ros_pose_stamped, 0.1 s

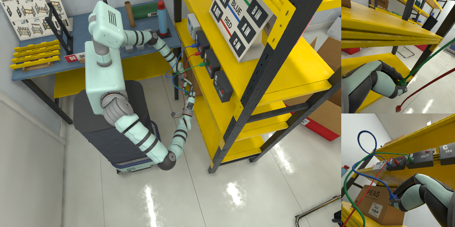R 467 -57 868, 32 90 -30, 43 15 89, 9, tips 13 28 105, 17 50 105, 4 49 106. L 493 97 656, -40 -77 -50, -92 33 22, 9, tips 13 -28 104, 19 -49 106, 4 -50 105. Base. Camera 229 -717 1829, 8 50 -86, 97 -23 -5
right_pose: {position: {x: 0.4674, y: -0.0566, z: 0.8681}, orientation: {x: -0.279, y: -0.757, z: -0.591, w: 0.005}}
right_gripper: {position: 0.0086}
right_thumb: {thumb_x: 0.0128, thumb_y: 0.0285, thumb_z: 0.1045}
right_index: {index_x: 0.0167, index_y: 0.0498, index_z: 0.1051}
right_middle: {middle_x: 0.0037, middle_y: 0.0495, middle_z: 0.1056}
left_pose: {position: {x: 0.4931, y: 0.0973, z: 0.6560}, orientation: {x: 0.541, y: -0.676, z: 0.203, w: 0.457}}
left_gripper: {position: 0.0086}
left_thumb: {thumb_x: 0.0132, thumb_y: -0.0285, thumb_z: 0.1044}
left_index: {index_x: 0.0190, index_y: -0.0491, index_z: 0.1059}
left_middle: {middle_x: 0.0038, middle_y: -0.0502, middle_z: 0.1054}
base: {forward: 0.0000, left: 0.0000, turn_left: 0.000}

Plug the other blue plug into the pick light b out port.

right_pose: {position: {x: 0.4681, y: -0.0563, z: 0.8852}, orientation: {x: -0.281, y: -0.757, z: -0.590, w: 0.006}}
right_gripper: {position: 0.0000}
right_thumb: {thumb_x: 0.0152, thumb_y: 0.0477, thumb_z: 0.0974}
right_index: {index_x: 0.0166, index_y: 0.0371, index_z: 0.1003}
right_middle: {middle_x: 0.0040, middle_y: 0.0428, middle_z: 0.1024}
left_pose: {position: {x: 0.4931, y: 0.0967, z: 0.6728}, orientation: {x: 0.542, y: -0.675, z: 0.202, w: 0.458}}
left_gripper: {position: 0.0000}
left_thumb: {thumb_x: 0.0144, thumb_y: -0.0473, thumb_z: 0.0974}
left_index: {index_x: 0.0172, index_y: -0.0357, index_z: 0.1007}
left_middle: {middle_x: 0.0041, middle_y: -0.0436, middle_z: 0.1023}
